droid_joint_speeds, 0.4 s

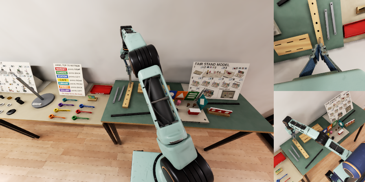R joints -29 50 -18 46 14 86 17, 628 241 194, 0 0 -100, 1 100 0, 3. Torso joints 280. Base. Camera 1 140 618, 70 4 -72, 6 -100 0

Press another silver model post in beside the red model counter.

[0.00, -0.06, 0.00, 0.01, -0.01, 0.05, -0.01, 1.00, 0.000, 0.000, 0.000, 0.000]
